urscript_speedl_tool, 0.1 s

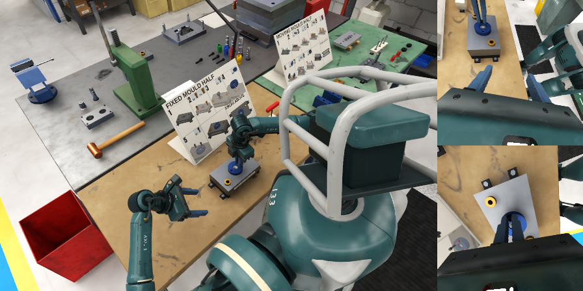R 56 863 618, 0 100 0, 58 0 -81, 9. L -90 808 416, 71 64 31, 40 0 -92, 73. Base. Camera 948, -2 77 63, 100 3 0

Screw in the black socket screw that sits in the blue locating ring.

speedl(in_tool([0.000, 0.000, 0.000, 0.02, 0.03, -0.98]), a=5) # right
rq_move(241) # right
speedl(in_tool([0.000, 0.000, 0.000, 0.00, 0.00, 0.00]), a=5) # left
rq_move(85) # left
set_base([0.000, 0.000, 0.00])
